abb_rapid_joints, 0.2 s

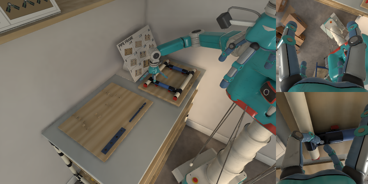R joints -17 69 5 89 74 -80 -76, 253 -629 850, -3 6 -100, 39 92 4, 16, tips 0 -15 111, 96 0 109, 0 14 111, -96 0 109. L joints 132 19 -76 42 -57 115 -31, 417 -18 1390, 0 0 -100, 0 -100 0, 126, tips 0 73 123, 73 0 123, 0 -73 123, -73 0 123. Torso joints 524. Base. Camera 770 129 1616, -33 -64 -70, -89 45 0
T_ROB_R: MoveAbsJ [-17.3,68.9,5.5,89.0,73.6,-80.1,-75.7], vmax, fine, tool0;
T_ROB_R: g_MoveTo 15.5;
T_ROB_R: Set_thumb [0.0,-14.6,110.7];
T_ROB_R: Set_index [95.8,0.0,108.9];
T_ROB_R: Set_middle [0.0,14.3,110.9];
T_ROB_R: Set_ring [-96.3,0.0,108.5];
T_ROB_L: MoveAbsJ [131.9,18.6,-76.0,41.6,-56.7,114.6,-30.6], vmax, fine, tool0;
T_ROB_L: g_MoveTo 126.1;
T_ROB_L: Set_thumb [0.0,72.7,123.1];
T_ROB_L: Set_index [72.8,0.0,123.1];
T_ROB_L: Set_middle [0.0,-72.8,123.1];
T_ROB_L: Set_ring [-72.8,0.0,123.1];
Set_torso [524.0];
Set_base [0.0,0.0,0.0];

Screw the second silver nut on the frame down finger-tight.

T_ROB_R: MoveAbsJ [-17.2,68.8,5.3,88.9,73.5,-80.0,-75.9], vmax, fine, tool0;
T_ROB_R: g_MoveTo 10.7;
T_ROB_R: Set_thumb [0.0,-10.6,110.7];
T_ROB_R: Set_index [96.2,0.0,109.0];
T_ROB_R: Set_middle [0.0,10.3,110.9];
T_ROB_R: Set_ring [-95.9,0.0,109.0];
Set_base [0.0,-0.1,0.0];
